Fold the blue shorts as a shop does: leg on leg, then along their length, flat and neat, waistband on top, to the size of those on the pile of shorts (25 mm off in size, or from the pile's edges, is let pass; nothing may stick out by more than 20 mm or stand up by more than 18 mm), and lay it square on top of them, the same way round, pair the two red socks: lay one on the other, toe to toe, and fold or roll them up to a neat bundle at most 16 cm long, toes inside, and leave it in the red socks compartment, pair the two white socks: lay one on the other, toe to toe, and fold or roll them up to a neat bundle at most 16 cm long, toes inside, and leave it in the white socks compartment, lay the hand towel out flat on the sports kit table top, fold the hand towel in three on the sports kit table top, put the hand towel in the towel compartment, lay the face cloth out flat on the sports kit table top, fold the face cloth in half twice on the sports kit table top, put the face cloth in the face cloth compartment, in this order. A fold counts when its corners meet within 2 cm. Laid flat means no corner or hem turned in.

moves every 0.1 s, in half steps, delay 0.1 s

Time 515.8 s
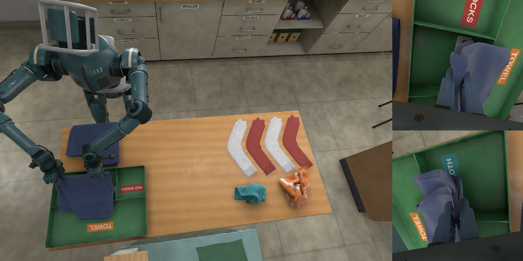C567 R350800296504594466489534593008e297721364 L399798303505594466511465407009e455718362

B443494501
B445494501
B452495500
B464496500
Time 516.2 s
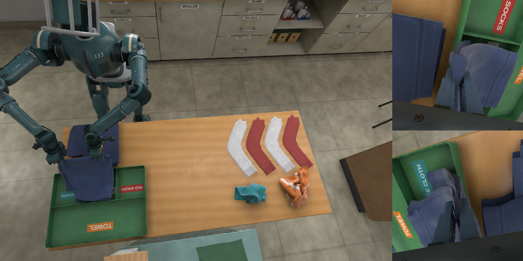C567 R348799320504594466489535593008e294721388 L397797327505594465511465407009e453718385

B479498500
hold
hold
hold
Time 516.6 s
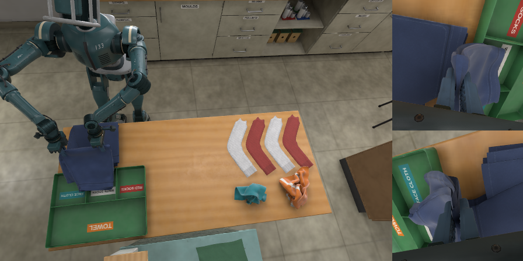C567 R346799331504594465489535593008e293721398 L395797338505593465511464407009e451718396

hold
hold
hold
hold
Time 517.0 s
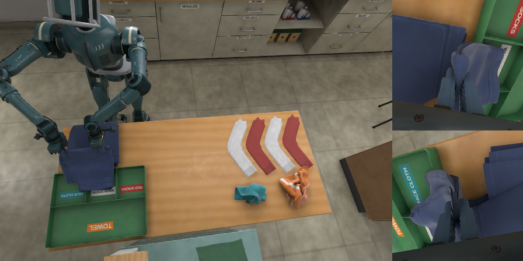C567 R347799330504594466489535593008e293721398 L396797337505594465512465407009e451718395

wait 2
R500506504 L500506504
R501512508498500500500 L499516508498500500500
R499518514 L499524514496500500500
R500520516496500498500 L498526516494500501500
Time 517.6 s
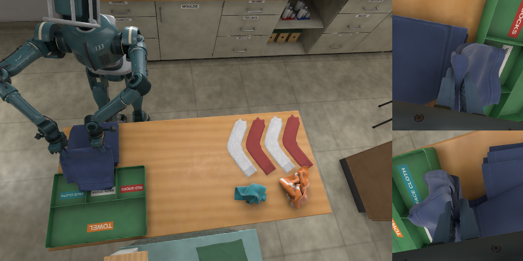C567 R347800331504594465489535593008e293721398 L396799338505593465512464407009e452719395

R500522516 L498528520496500498500
R500520516498500498500 L498526522496500498500
R498518518496500498500 L496522522496502500500
R498518522 L496520524494502501500
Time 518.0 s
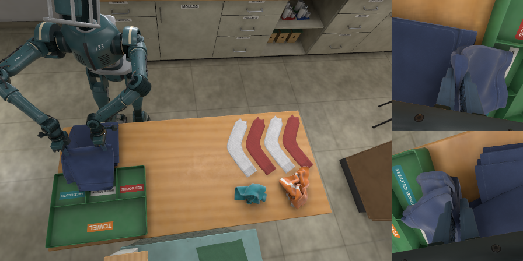C567 R347805334504593463489537592008e291722398 L395804342506592461511461409009e452720395

R498518524496498500500 L496518524494500499500
R498518524496500500500 L494516525494500499500
R497518526494500499500 L494518525492500499500
R495516529494500499500 L497518526492500499500
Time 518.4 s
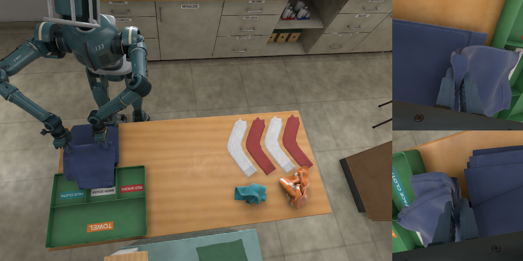C567 R346809339505592460489540591008e288723399 L394808347506590457510457410009e452721395

R495516529494500499500 L497516528492500499500
R495516529494500499500e475526511 L495514531492500499500
R497514528 L497512530492500499500
R495510529494500499500 L497512530492500499500
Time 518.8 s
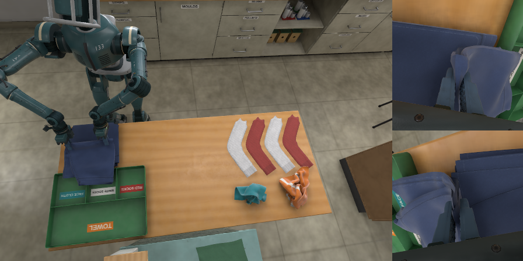C567 R345812345506589456489545589008e284726401 L394812353506587452510451413009e451722395

R497506528492500499500 L497510528492500499500
R495508531494500501500 L497510528492500499500e486502497
R495508531494500501500 L497506528490500499500
R495506529494500499500 L497504530490500499500
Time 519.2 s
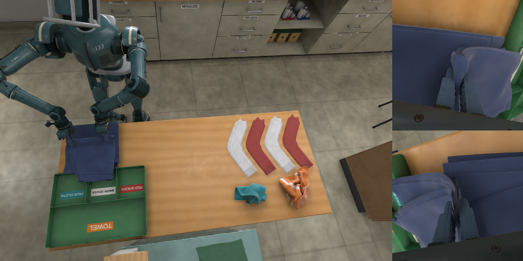C567 R344814351506587452489549587008e280729403 L393814359507584446510446416009e449723394

R495506531494500499500 L495504533492500499500
R495506531492500499500 L495504531492500499500
R495506533492500499500 L497504530490500499500
R495506535494500501500 L499504532490500499500
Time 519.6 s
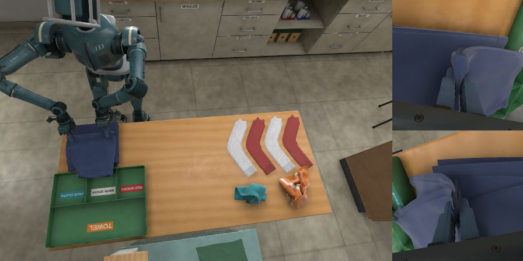C567 R343815357507585447490553584008e277731406 L392815366508580441509440420009e447724394

R495506533494500501500 L497506532492500499500
R495508531494500499500 L497506532492500499500
R495508533494500499500 L495506533492500499500
R497504534494500501500e494508505 L495506533492500499500
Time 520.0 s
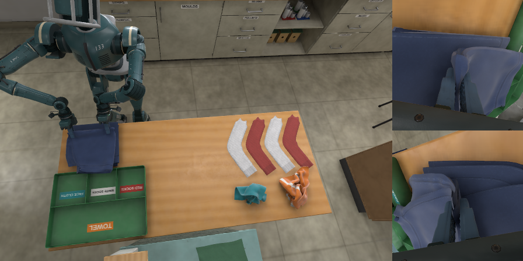C567 R343817364507582443490557581008e274734408 L392816373508576435509435425009e444727393

R497504534496500500500 L495506531492500499500
R499502530496500498500 L495504531492500499500
R497504528496500498500 L495504529494500499500e476512498
R498502524496500500500e491522509 L495502527494500499500e476510496
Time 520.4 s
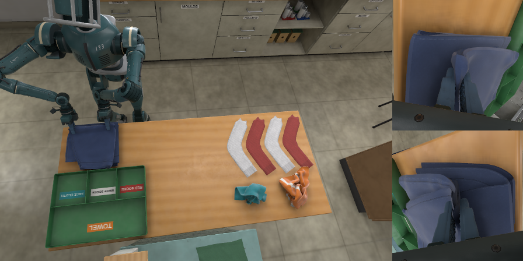C567 R342818371508580440490561579008e272737409 L391817379509572431508430429009e439731393

R500502520496500500500e489526511 L496502520e482510498
R500502516e491522511 L498504516498500500500e486510499
R499500510 L499504510498500500500
hold
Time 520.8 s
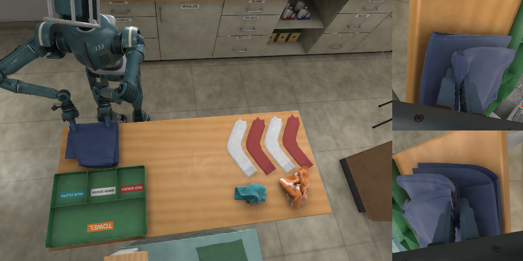C567 R342818376508578438490563577008e270741412 L390818384509569428508428431009e435733393

R500502500500500500500
hold
R500500500
R500500502 L502498504
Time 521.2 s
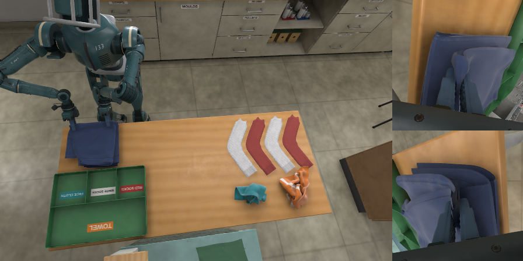C567 R342818376508578438490563577008e270742412 L390818384509569428508427432009e435733393

R502500504502500500500 L505498506
R504500504 L505500508
R504500504502500502500 L505500508
R504502504504500502500 L507498507
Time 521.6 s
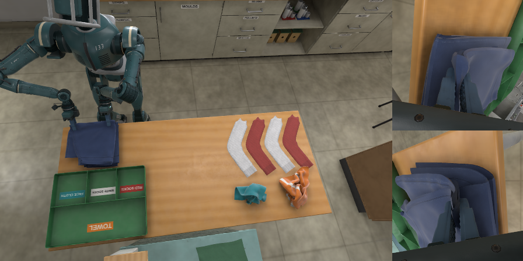C567 R342818377508578438490562578008e270742412 L390818385509569428508427432009e435733393

L507498505
hold
R502500500
L500500502
hold
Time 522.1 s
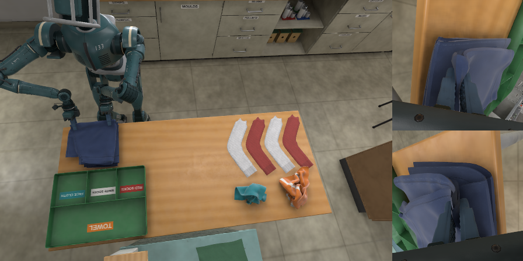C567 R343818377507579440490561579008e271741411 L391817386509569428508428432009e435733393

hold
hold
R500502500
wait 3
R500500498500500500514 L502498502500500500514
R498498498 L502496502
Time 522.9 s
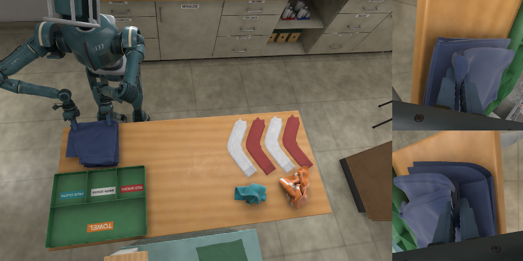C567 R343819377507579440490561579008e271741411 L391818386509569428508428432009e435733393

R500496498 L502494500
R500496500 L500492498
R500496500
R500498500 L500498498
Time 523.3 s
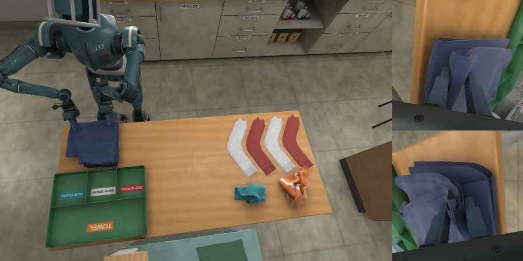C567 R343818377507579440490561579022e271741411 L391816386509569428508428432023e436732393

hold
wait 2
L500500500500500500497
L500502500500500500509
L500502498
